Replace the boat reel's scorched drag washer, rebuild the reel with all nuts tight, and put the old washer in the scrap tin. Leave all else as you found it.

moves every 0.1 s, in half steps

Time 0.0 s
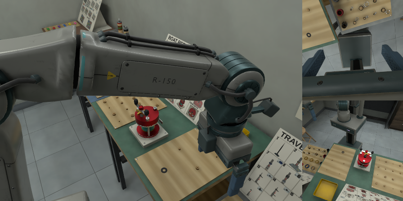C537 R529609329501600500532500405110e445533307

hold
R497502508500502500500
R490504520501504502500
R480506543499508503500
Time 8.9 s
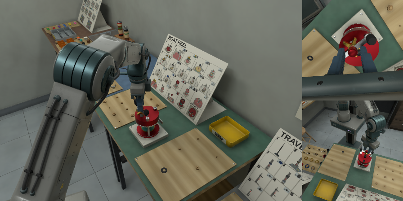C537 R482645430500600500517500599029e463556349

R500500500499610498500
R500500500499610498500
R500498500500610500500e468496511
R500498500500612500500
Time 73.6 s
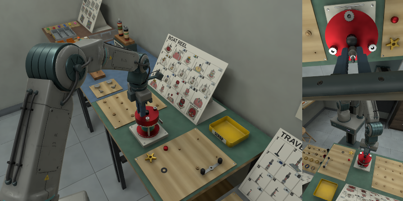C537 R482653430500600500551500414015e447557358

R502470499
R500460500
R500446500
R500440500
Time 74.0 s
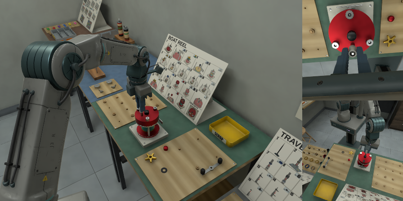C537 R482645430500600500551500414015e446555356

R499456498
R501484497
hold
hold
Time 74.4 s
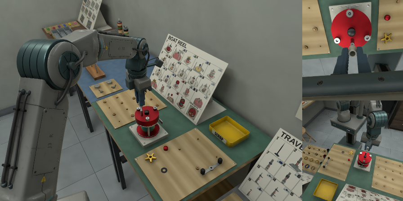C537 R482639430500600500551500414015e446553354

R509492496500510500500
R521488492500524500500
R541502485500546500500
R559524479500566500500
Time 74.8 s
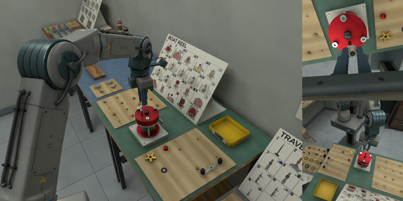C537 R486638428500600500536500407015e447553354

R574546474500582500500
R579558471500588500500
R579566471500588500500e521532530
R576570473499584498500
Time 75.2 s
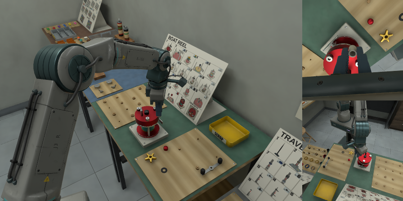C537 R502649423499600500477500403015e451558358

R568568476499578498500
R560562478499568498500
R549554481502556499500
R537550485502544499500
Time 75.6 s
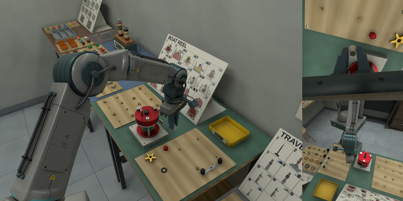C537 R514663418499600500434500425015e456566364

R526544490500530500500
R517542494499518498500
R508542498499508498500
R501542497
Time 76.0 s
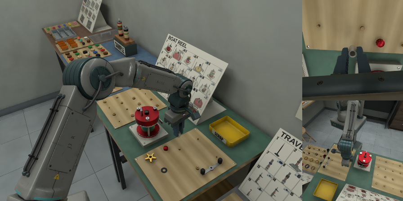C537 R518672417500600500423500436015e459571367

R499538498
R500530500
R500520500
R500514500
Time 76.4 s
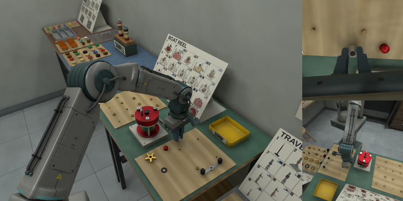C537 R518678417500600500423500436015e460574369

hold
R500502500
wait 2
R500500500500502500515
R500500500500502500512
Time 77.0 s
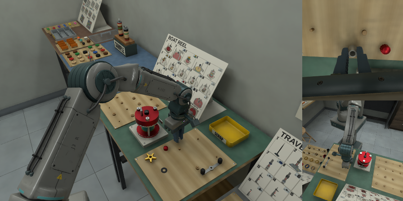C537 R518679417500600500423500437020e460574369

R500498500
R499494498
R499482498
R498466501
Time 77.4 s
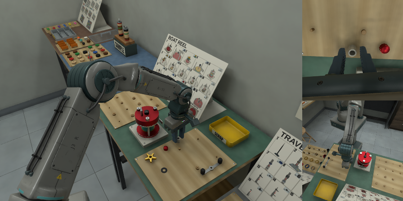C537 R518678417500600500422500437027e460574368

R492450506500504500500
R483438510500508500500
R467424518500516500500
R454416524500522500500
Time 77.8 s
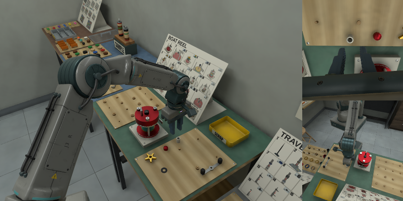C537 R514665419500600500419500442027e455568366

R442416532500528500500
R437420534500530500500
R432428539500532500500
R428434541500534500500
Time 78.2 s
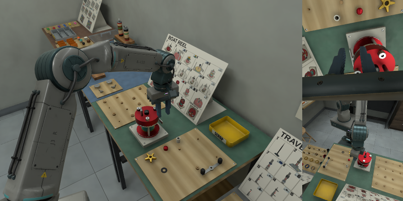C537 R502649426500600500408500460027e445562364

R425446542500536500500
R426460540498536501500
R435474535498532501500
R444486531500528500500
